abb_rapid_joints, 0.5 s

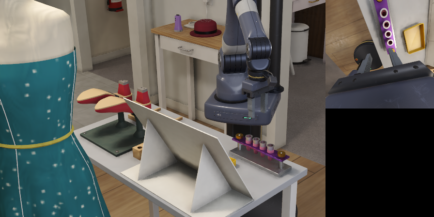R joints -25 28 86 0 66 145, 461 184 960, 1 0 -100, 86 -50 0, 50. Torso joints 455. Camera 2017 480 1663, -85 -35 -40, -36 93 -6
MoveAbsJ [-24.5,27.8,85.9,0.1,65.8,144.7], vmax, fine, tool0;
g_MoveTo 50.1;
Set_torso [455.0];

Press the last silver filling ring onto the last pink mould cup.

MoveAbsJ [-24.5,25.7,87.9,0.1,66.2,144.7], vmax, fine, tool0;
